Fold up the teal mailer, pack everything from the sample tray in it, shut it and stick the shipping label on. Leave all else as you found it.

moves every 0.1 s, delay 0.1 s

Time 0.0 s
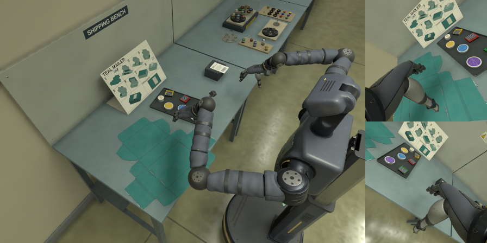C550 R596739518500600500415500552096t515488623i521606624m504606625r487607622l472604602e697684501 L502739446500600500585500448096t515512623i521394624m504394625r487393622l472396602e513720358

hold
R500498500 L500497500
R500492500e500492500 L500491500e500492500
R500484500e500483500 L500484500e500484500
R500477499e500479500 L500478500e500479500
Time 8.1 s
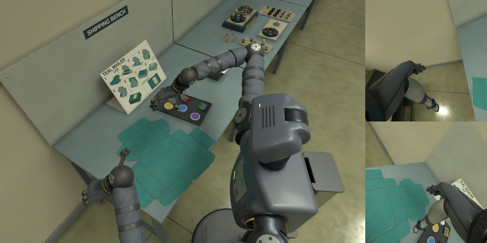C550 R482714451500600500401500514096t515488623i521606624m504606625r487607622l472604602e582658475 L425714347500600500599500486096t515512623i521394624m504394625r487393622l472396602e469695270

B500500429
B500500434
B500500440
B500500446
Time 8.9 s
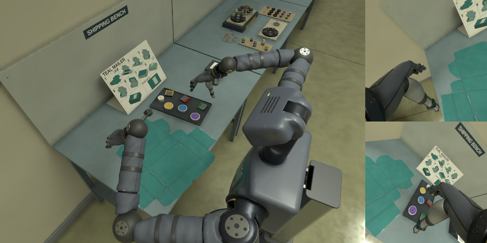C550 R524714474500600500411500545096t515488623i521606624m504606625r487607622l472604602e626658464 L436714395500600500589500455096t515512623i521394624m504394625r487393622l472396602e453695308

B500500488
R498499499 L499500498
hold
hold
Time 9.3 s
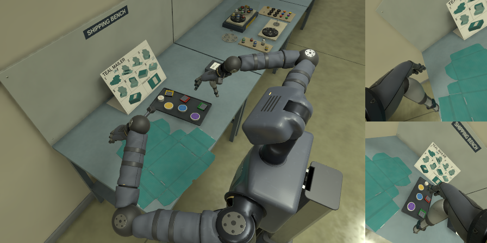C550 R527714475500600500412500547096t515488623i521606624m504606625r487607622l472604602e629659464 L437714397500600500588500453096t515512623i521394624m504394625r487393622l472396602e452695310

hold
hold
hold
Ri499500500m500490500r500497501
Ri497500500m500466493r500476499l501488505
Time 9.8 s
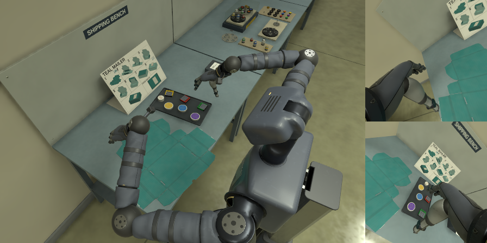C550 R526714475500600500412500547096t515488623i521606624m504604625r487606622l472604602e629659464 L437714397500600500588500453096t515512623i521394624m504394625r487393622l472396602e452695310

Ri495500500m501446471r501442481l505457504
Ri495500500m502453457r502441455l507438480
Rm501475463r503465451l505452456
Rl502481460
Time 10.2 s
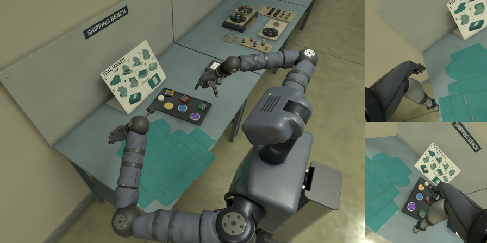C550 R526714475500600500412500547072t515488623i515605624m505545584r490540580l478540583e629659464 L437714397500600500588500453096t515512623i521394624m504394625r487393622l472396602e452695310

Rm501498493l501499477
Rm501500495l501500495
Rm500500496r500501496l500501496
Rr500500498l500500498
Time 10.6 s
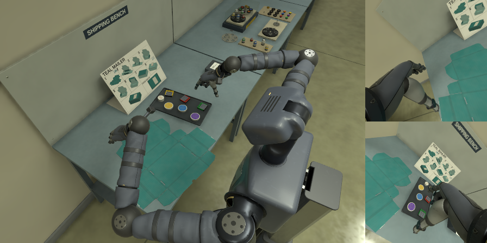C550 R526714475500600500412500547072t515488623i515605624m506544575r490540569l479538562e629659464 L437714397500600500588500453096t515512623i521394624m504394625r487393622l472396602e452695310

Rr500500498 Li499500500m500504500
Rr500500498l500500499 Li498500500m500524497r500516501l500505502
Li496500500m501550480r500544493l502529507
Rr500500499 Li495500500m502554456r502561465l506557491
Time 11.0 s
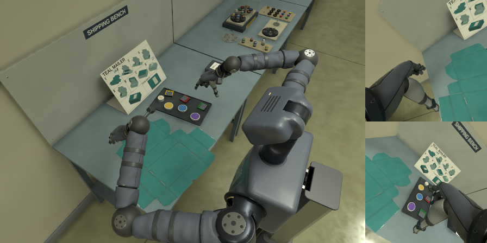C550 R526714475500600500412500547072t515488623i515605624m506543574r490540566l478539559e629659464 L437714397500600500588500453088t515512623i519394624m504423620r487415622l472407607e452695310

Lm502532458r503546448l507557463
Lm501511475r502517459l504530455
Lr501503483l500506469
Lm500501495r500500497l500500491
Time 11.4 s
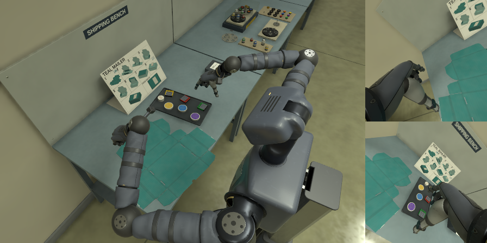C550 R526714475500600500412500547072t515488623i515605624m506543574r490540566l478539559e629659464 L437714397500600500588500453071t515512623i515396624m506456578r490459571l478461564e452695310

Lr500500496l501500496
hold
Lr500500498
Lr500500499l500500499
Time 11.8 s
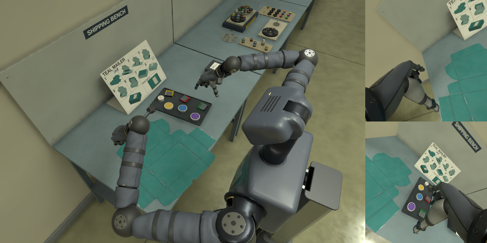C550 R526714475500600500412500547072t515488623i515605624m506543574r490540566l478539559e629659464 L437714397500600500588500453071t515512623i515396624m506456574r490460567l479461560e452695310

hold
Lr500500499
R496504500t500506502i500488502 L503503500t500495501i500504501
R486515502t500512501i500483498 L509511501
R475525503500501500500t500511501i500485496 L516519502500503500500t500495501
R468532505499504499500t500510499i500488486 L520525503499511501500t500493502i500502501m500500499r500500499
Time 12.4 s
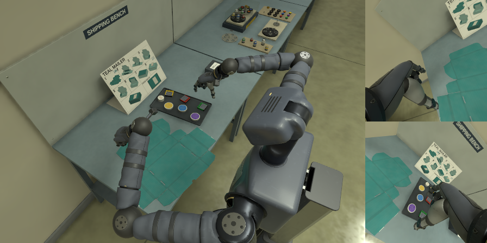C550 R521720476500600500412500548052t515499625i515588622m506543574r490540566l478539559e623670469 L441718397500600500587500451062t515507624i515404627m506456574r490460566l479461560e453698309

R465535506499507498500t500509494i501488485 L521528503499518502500t500499500i500496499m500500499
R462539505499509498500t500511488i500496492 L524530502500524502500t500495501i500499500
R458541504499509498500t501511484i501497496 L527532501500529502500t500487502i500510502m500500498r500500498l500499498
R456543504499510498500t500508491i500500499 L528533502499531502500t500477502i500521503m500500497r500500497l501500497
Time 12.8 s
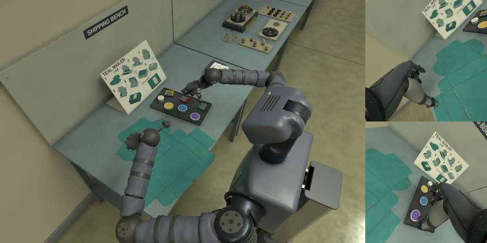C550 R504737479503600496419504558033t516513613i516578609m506543574r490540566l478539559e602703472 L452732398496600500565502424054t515500626i515405627m506456573r490460565l479461559e454705303

R456544505499511498500t500507501i502491496m500500498r500500499l501500499e449539491 L528534503499532503500m500500497r500500497l501499497e504511484
R456545506499510498500t500502498i500499499m501500500r500501500l501500500e450531488 L529534503500533503500m500500497r500500497l501499498
R456544506499510498500t500506496i501495498m500500499r500500499e451527485 L529534503500533502500t500498500i500502500m500500497r500500497l500500498
R456544506499511498500t499496497i499504501m500500501r500500501l500500501 L528533503500532502500t500524497i500479496m500500502r500500502l500500502
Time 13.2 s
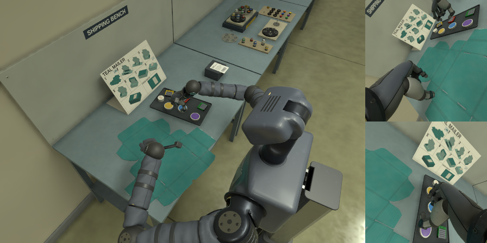C550 R485757481506600492429510570024t516519609i517574607m506543573r490540566l479539559e580718467 L464747400492600501521503402027t515482627i515423629m506456569r490460561l479460555e456710297

R456544506499510498500t500497499 L528533502500532503500m500500502
R456544506499509498500t500498499 L528534502499532503500m500500502l500500503
R457543507499509499500i500501500 L528534503499532502500m500500504r500500502
R464536506500506500500 L528534503499532502500r500500502
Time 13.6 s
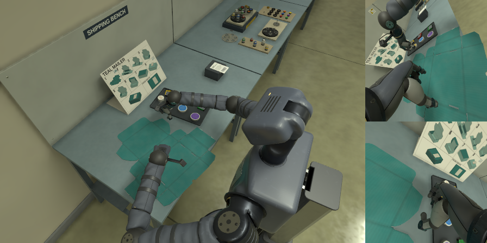C550 R466776483508599488440515579028t516517607i516577608m506543574r490540566l479539560e557724457 L477762401489599505472501404059t515505624i515406627m506457572r490460565l479460558e458713298

R473526505 L528533503500531503500l500501501
R485514504 L527530503500520502500
L524528502500508500500
L515526501
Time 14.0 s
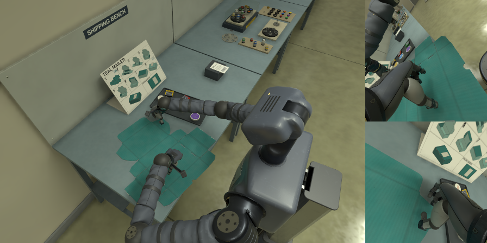C550 R458784484508599488442515580028t516517607i516577607m506543574r490540566l479539560e547724452 L488776402488599507444500417059t515506624i515405627m506457575r490460566l478461559e461718303

R501499501501500500500 L506524501
L500522500
L499519500
L500512500
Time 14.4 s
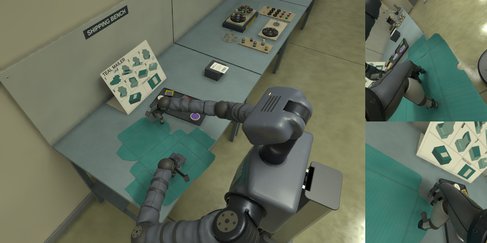C550 R458784484508599489442514580028t516517607i516577607m506543574r490540566l479539560e547724452 L490784402489599508444501417060t516507624i515406627m506457575r490460566l478461559e463723304

L500510498i499494498
Lt500498501i500493498e500501500
R499502502 L499510499i501492497
Li501490497
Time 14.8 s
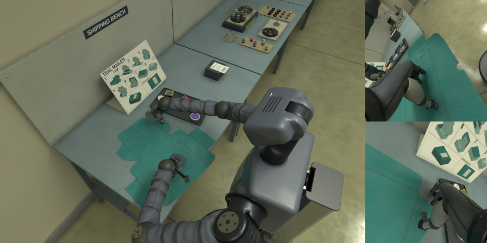C550 R459783484508599489441514580028t516517607i516577607m506543574r490540566l479539560e547724452 L490785402489599509444501417061t514507624i514406627m506457575r490460566l478461559e463722304

Lt501492502i501497500m500500499r500500499
Lt501485502i501506501m500500497r500500497l501499498
Lt501476502i501517502
Lt501473502i501521503m500500497r500500497l501499497
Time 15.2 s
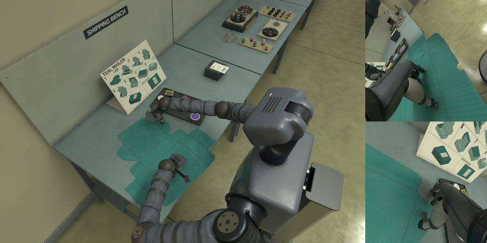C550 R459783484508599489442514580028t516517607i516577607m506543574r490540566l479539560e547724452 L490784402488599509444501417060t514506624i514403626m506456572r490460564l479460558e463722304

R498502502 Lt502478502i502517502m500500497r500500497
Lt502485501i501511501m500500497r500500497l500500498
R497502501 Li501507501m500500497r500500497l500500498
Lm500500497r500500497l500500498
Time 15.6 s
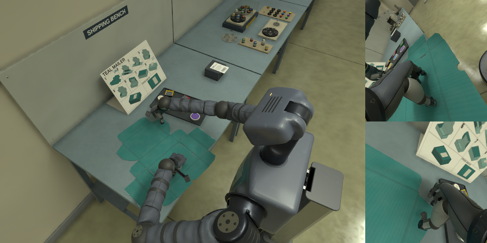C550 R458784485508599489442514580028t516517607i516577607m506543574r490540566l479539560e547724452 L490784403488599509444501417050t513500625i514413628m506456568r490460560l479460555e463722304

Lt502488501i501503500m500500497l500499498
L498512498t502491501i501501500m500500497r500499498l500499498
L498513500t503493501i501499500m500500497l500499498
R500503502 L498513501t502494501i501498500m500499498r500499498l500499498
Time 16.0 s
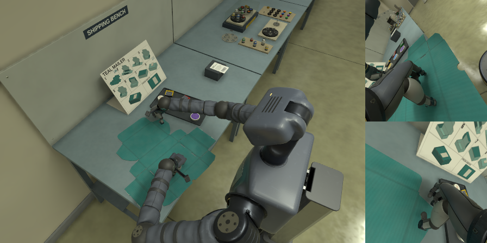C550 R458784485508599489442514580028t516517607i516577607m506543574r490540566l479539560e547724452 L490784403488599509444501417051t513501625i514413628m506456564r490459558l478459552e463722305

R501509504500501500500 Lt502494501i501497499m500499498r499499499
R501514505 Lm500499499r499499499
R500514504 L499513500498500500500r499498499
R501511501 Lt501492501i500497499
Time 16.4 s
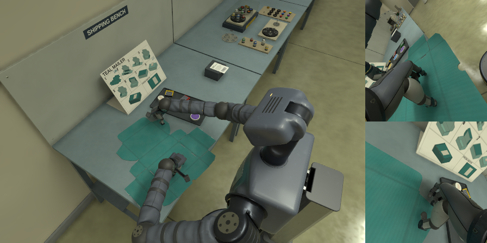C550 R459788486508599489442514580028t516517607i516577607m506543574r490540566l479539560e547725451 L490784403489599509444501417052t514502625i515414628m506455563r490458556l478458551e463722305

R502506496 Lt501490502i500499500
R505503492 Lt501489502
R505503490 Lt502488501i501501500
R504503492 Lt502484501i501506500
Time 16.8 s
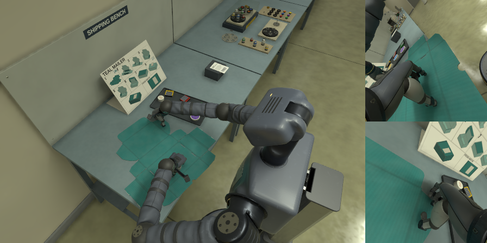C550 R461788483507599490442513581030t516517607i516581608m506543574r490540566l479539560e550727451 L490784403489599509444501417052t513501625i514414628m506455563r490457556l478458551e463722305

R503504494i500495500 Lt502479501i501510500
R501505496i501492500 Lt502481501i501508500
Ri501489500 L497514497t502483501i501505500
R501504497i501488499 Lt503486501i501503500
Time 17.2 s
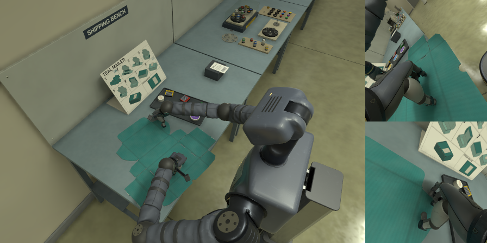C550 R461788482507599490442512581031t516517607i515584608m506543574r490540566l479539560e551727452 L490784404489599509443501418047t513498626i515417629m506455563r490457556l478458551e463722305

R502501498i502487499 Lt503488501i501501500
R502497498i502485498 Lt502489501
R502494498i502484497 Li501500500
R502491497i502483496e503496506 Lt502490501i500499500
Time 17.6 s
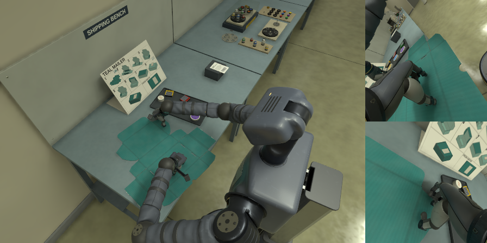C550 R461786482507599489442513581031t516517607i515583609m506543574r490540566l479539560e551727452 L490784404489599509443501418047t513498626i516417629m506455563r490457556l478458551e463722305

R503488495i503482495
R504485494
R505482492i503481494 L497514497t502491501
R507479489i503480494
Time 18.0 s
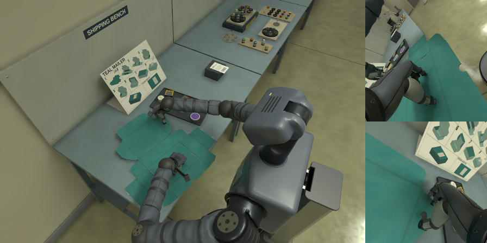C550 R462778482507599490442512581030t516517607i515582609m506543574r490540566l479539560e554725455 L490784404489599509443501418047t513497626i516416629m506455563r490457556l478458551e463722305

R510479486i503480493
R512481484i503479493
R514483482i503479493
R515484479 Lt502490501i500502500
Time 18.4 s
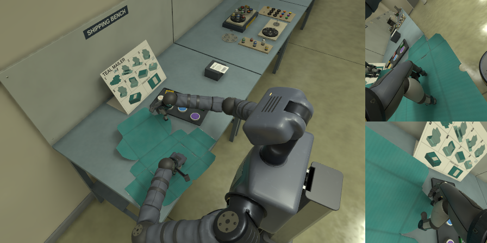C550 R467766478506599491443511581027t516517607i517575605m506543574r490540566l479539560e558724459 L490784404489599509443501418047t513497626i516416629m506455563r490457556l478458551e463722305

R516487477i502485496
R514492479i501489499 Lt502489501
R506500485i501494501 Lt502488501i500502500
Ri498508505 Lt502487501i500503500
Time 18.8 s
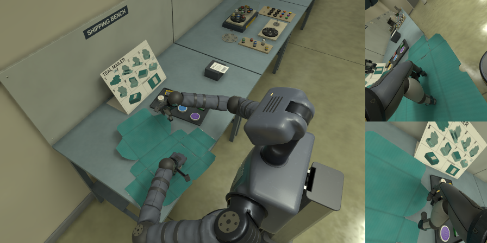C550 R473761470507599489442513581020t516517607i519561602m506543574r490540566l479539560e563724460 L491784404488599509443501418046t512497626i515416628m506455563r490457556l478458551e463722305

Ri497514505
Ri498512504 L496514497499500500500
R499501502i499507501 L497514498
R494503509
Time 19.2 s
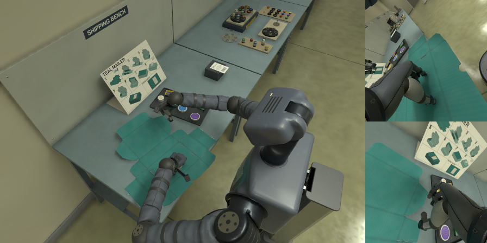C550 R473760470508599489442513580027t516517607i516575608m506543574r490540566l479539560e563724460 L491784404488599509443501418046t513497626i515416628m506455563r490457556l478458551e463722305

R482509527
R474520539500500500500 L496514498
R474535535503501502500e481498492
R479545525504501503500
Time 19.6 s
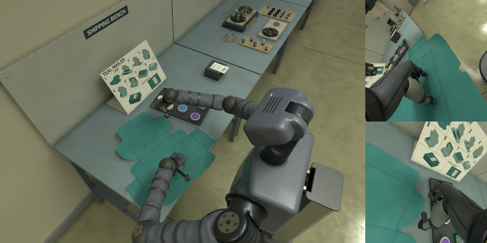C550 R465769483507599490443512581028t516517607i516577607m506543574r490540566l479539560e555722458 L491784404488599509443501418046t513497626i515417629m506455563r490457556l478458551e463722305

R486547517 Lt502486500i500504500
R492543510
R497533503501500501500 L496514497
R502521497 Lt502488501i500502500
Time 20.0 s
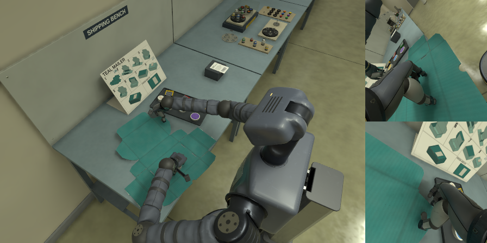C550 R461786488505600492443510581027t516518607i516577607m506543574r490540566l479539560e550725453 L491784404488599509443501418046t513497626i515417629m506455563r490457556l478458551e463722305

R506511492 Lt502491501i500499500
R507505489 Lt502494501i500497500
R507503488 Lt502495501i500496500
R507498490500500500500 Li500496499
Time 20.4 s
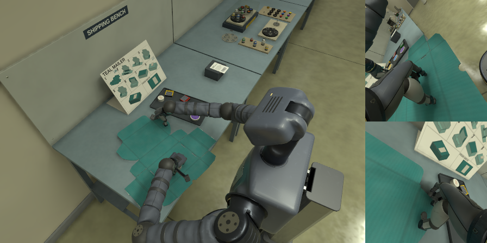C550 R464787484504600493443508581030t516518607i515582608m506543574r490540566l479539560e555728453 L490784403488599509443501418046t513496626i515415628m506455563r490457556l478458551e463722305

R507489491501500500500i501493500 Lt502494501i500499500
R507478491501499501500i501489499 Lt502492501i500501500
R510467489502497501500i501485498e518494513 Lt502489501i500502500
R516462486503495501500i502483498e524492516 Lt502488500i500505500
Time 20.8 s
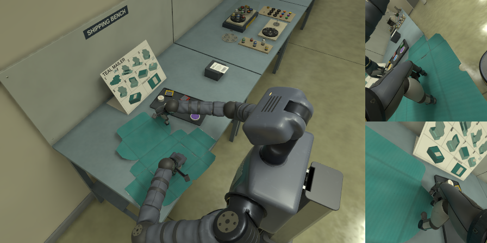C550 R467776481502600497441504581033t516517607i515586608m506543574r490540566l479539560e561727457 L490784403489599509443501418046t513496626i515414628m506455563r490457556l478458551e463722305

R521462482502492502500i502482497e529491517
R525465478501490501500i502483497 Lt502491500i500503500
R528469474500490500500i502486497 Lt502495501i500499500
R524476475499493499500 Lt502499500i500496499
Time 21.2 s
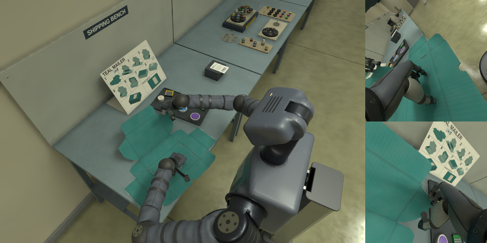C550 R478759472499600501432498573025t516517607i517571606m506543574r490540566l479539560e575723464 L490784403489599510443501418046t513496626i515414628m506455563r490457556l478458551e463722305

R512488486499496498500 Lt502501500i500493499
Ri500498501 Lt502503500i500492499m500500501r500500501l500500501
Ri500500501 Lt502504500i500491499m500500502r500501502l501501502
Ri499502501 Lt502505500i500494499m500501504r500501503
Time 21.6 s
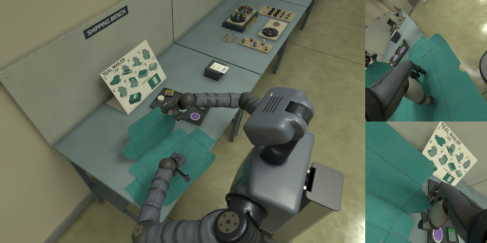C550 R481756469500600500429500571024t516517607i517569606m506543574r490540566l479539560e577722465 L491784404488599508443500418052t513498626i515407627m506455564r490457557l478458552e463722306

R498501499i499503501 Lt502500500i500501500r500501503l501501502
R498501499500500500500i499503501 Lt502494501i500506501r500500501
Ri499503501 Lt503486501i501515502m500500499r500500499l500500499
Lt503486501m500499498r500499498
